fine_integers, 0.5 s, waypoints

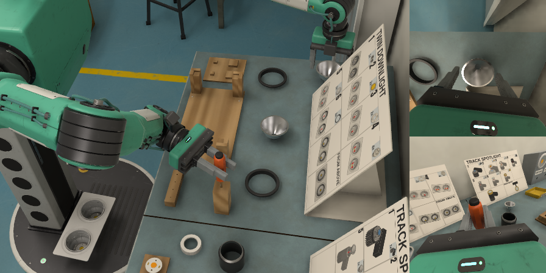R 591 -255 962, 90 -40 -15, -40 -91 1, 24. L 807 251 852, 0 0 -100, 98 -17 0, 87. Base. Camera 738 -957 1868, -18 65 -74, 98 19 -6
59106,-25499,96212,21515,-4457,18375,2431,80660,25080,85246,-24049,-20198,2,8654,0,0,0

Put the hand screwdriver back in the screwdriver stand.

59057,-25460,94901,21531,-4446,18340,0,80662,25071,85243,-24050,-20197,6,8654,-2,11,-2
